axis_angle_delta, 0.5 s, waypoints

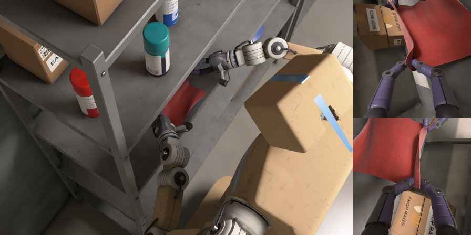R 454 -196 1058, 73 55 -40, 32 24 92, 0, tips 0 -2 146, 0 8 146. L 462 -28 1056, 71 -57 -41, -32 26 -91, 0, tips 0 7 146, 0 -8 148. Camera 8 523 2578, 23 -34 -91, -83 -56 0

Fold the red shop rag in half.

right position: -2.0 0.2 4.2; rotation: 0.63 -0.75 0.18 7.6; thumb: 0.0 2.5 -1.6; index: 0.0 -3.7 -2.5
left position: -2.4 0.2 4.2; rotation: -0.63 -0.73 -0.26 7.8; gripper: 0.0; thumb: 0.0 -2.8 -1.7; index: 0.0 4.1 -2.9
